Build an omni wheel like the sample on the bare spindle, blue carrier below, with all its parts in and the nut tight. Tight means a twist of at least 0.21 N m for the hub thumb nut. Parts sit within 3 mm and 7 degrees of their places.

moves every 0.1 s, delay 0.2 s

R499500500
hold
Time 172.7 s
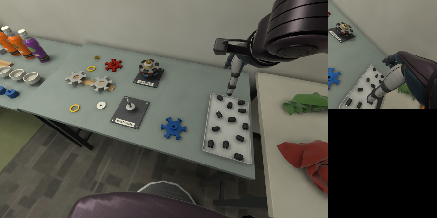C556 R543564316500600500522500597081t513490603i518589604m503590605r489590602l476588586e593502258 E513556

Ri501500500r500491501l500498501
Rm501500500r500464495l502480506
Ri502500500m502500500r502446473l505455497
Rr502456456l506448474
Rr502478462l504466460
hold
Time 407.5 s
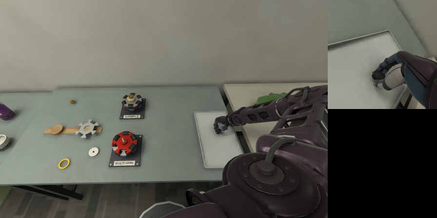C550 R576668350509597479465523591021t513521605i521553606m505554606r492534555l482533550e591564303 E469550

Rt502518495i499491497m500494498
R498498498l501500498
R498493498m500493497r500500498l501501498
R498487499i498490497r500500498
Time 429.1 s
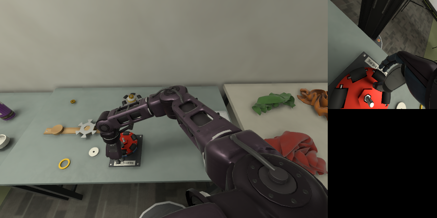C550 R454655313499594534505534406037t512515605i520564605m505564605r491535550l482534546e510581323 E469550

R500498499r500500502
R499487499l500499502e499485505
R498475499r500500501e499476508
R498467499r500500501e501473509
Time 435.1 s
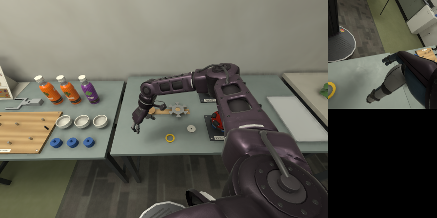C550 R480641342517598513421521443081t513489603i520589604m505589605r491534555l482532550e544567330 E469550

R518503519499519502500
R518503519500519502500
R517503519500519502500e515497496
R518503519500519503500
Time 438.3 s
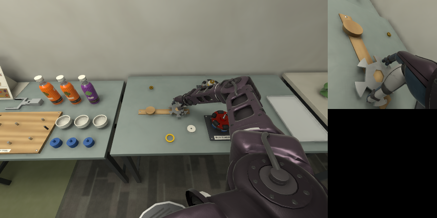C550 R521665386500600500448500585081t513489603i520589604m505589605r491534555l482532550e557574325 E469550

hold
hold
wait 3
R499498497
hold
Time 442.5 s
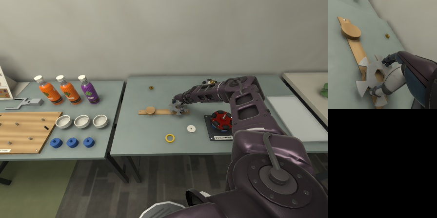C550 R521661387500600500448500585068t513501604i520581605m505581606r492535548l482535544e560573324 E469550

R528479497500504500500
R540477495500507500500
R546476491500510500500
R547477487500511500500
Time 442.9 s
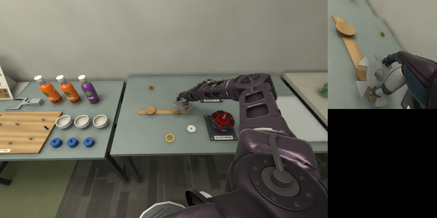C550 R532654386500600500453500588068t513501604i520581605m505581606r492535547l482535543e569568321 E469550

R546479483500512500500
R546481480500513499500
R544482476500513499500
R542484474500513499500
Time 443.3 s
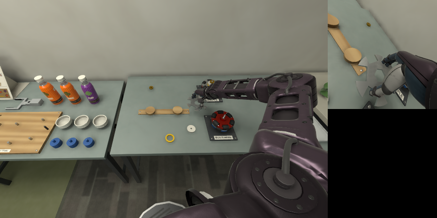C550 R552645381501600501470500595068t513501604i520581605m505581606r492535547l482535543e585562311 E469550

R540486472499513499500
R540489469499512500500
R534495469500510500500
R528501470500508500500
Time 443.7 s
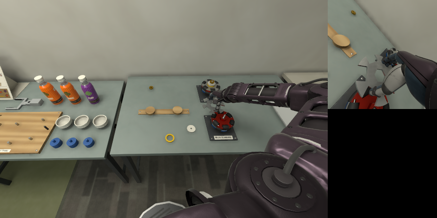C550 R568639371502600500486500599068t513501604i520581605m505581606r492535547l482535543e595558300 E469550

R518510478499505499500
R509518488499503499500
R502522496
R500522499
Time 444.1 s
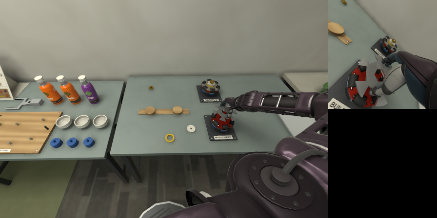C550 R579642361502600500496500600068t513501604i520581605m505581606r492535547l482535543e601554291 E469550

R499515499
R499506499
hold
hold
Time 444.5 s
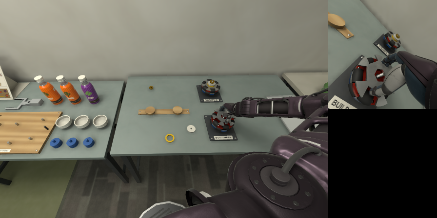C550 R580649360502600499497501600068t513501604i520581605m505581606r492535547l482535543e599557294 E469550

hold
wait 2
R498500501
hold
hold
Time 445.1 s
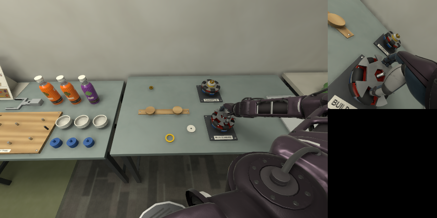C550 R580649360502600499497501600068t513501604i520581605m505581606r492535547l482535543e599557294 E469550

hold
R500500500
R501500500501501499500
R501502499
R500504499500500500500
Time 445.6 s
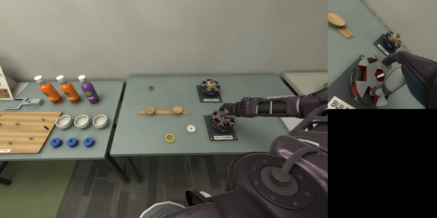C550 R580650361502600499497501600068t513501604i520581605m505581606r492535547l482535543e598557295 E469550

R500505499
R499503499
R499501500
hold
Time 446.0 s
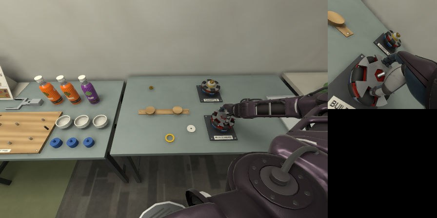C550 R580651360503600500498500600068t513501604i520581605m505581606r492535547l482535543e598557296 E469550

hold
hold
Rt501520500i500490501m500491500r500501500
Rt500507500i500496500m500497500
Rt500499500i500501500m500501500r500499500
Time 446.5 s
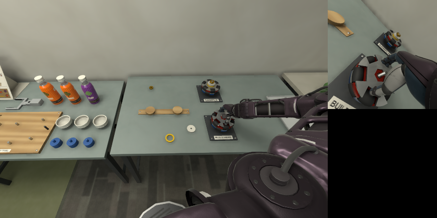C550 R580652361503600500498500600068t513501604i520581605m505581606r492535547l482535543e598558296 E469550

Rt500497500i500503500m500503500r500499500
Rt500495500i500505500m500505500
Rt500493500i500503500m500506500r500499503l500498502
Rt500493499i500502500m500507500l500499502
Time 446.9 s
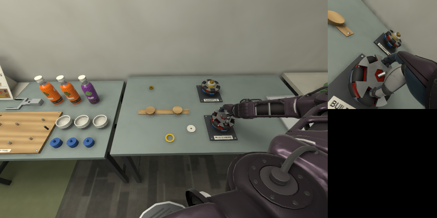C550 R580652361503600500498500600072t512499604i520583605m505583605r492535548l482535543e598558296 E469550

Ri500499500m500507499l501498503
Rt500499500m501507499r500500505l501499504
Rt500501500
Rt500502501l500500503
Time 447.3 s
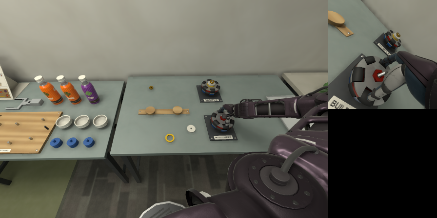C550 R580651361503600500498500600081t512491604i520586605m505587605r492534550l482534545e598558296 E469550

R499500500r500500502
R499498499m500499501l500500501
R499496499m500498501
R499493499m500496501
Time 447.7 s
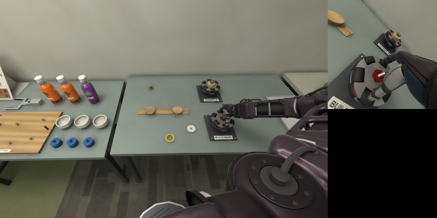C550 R580652361503600500498500600081t512492604i520585605m506593604r492534555l482533549e598558296 E469550

R499490499m500494500
R499489499
R499492500
hold
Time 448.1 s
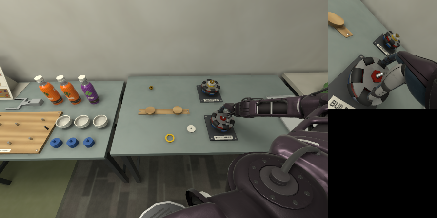C550 R580649360503600500498500600081t512493604i520585605m506589605r492534555l482533550e599557294 E469550

hold
hold
R493495501t500511500i500494500m500489500
R485491502
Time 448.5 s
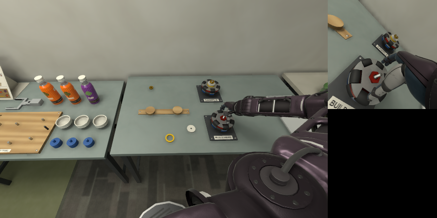C550 R580647361503600500498500600080t512493604i520585605m506586605r492534555l482533550e599556293 E469550

R471492502i500495500m500495500
R458497502i500495500m500497500
R449502500t500503500m500496500
R447504498t501500500i500496500m500497500
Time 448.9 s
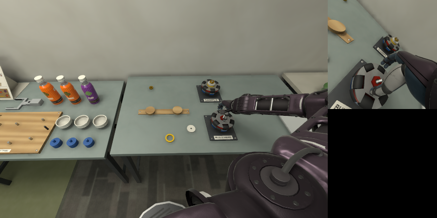C550 R574645361503600500498500600062t512503605i520579605m506577605r492534555l482533550e599556294 E469550

R448506495500500501500t501500500
R448507491t500499500
R449509488
R450510487500500501500e475511524
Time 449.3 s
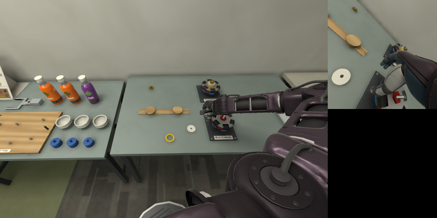C550 R553646360502600500498500600057t513505604i520575605m506574605r492534555l482533550e593559303 E469550

R449512484
R451512481
R454514477
R456515475
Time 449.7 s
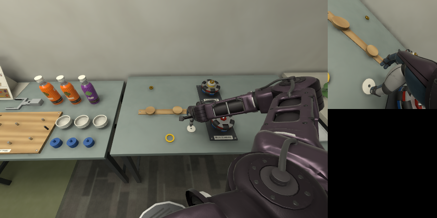C550 R531651355501600500498500600058t513504604i520575605m506574605r492534555l482533550e582565313 E469550

R462518475501500501500e469519514
R468521475e471521510
R479521483e478519505
R489519490
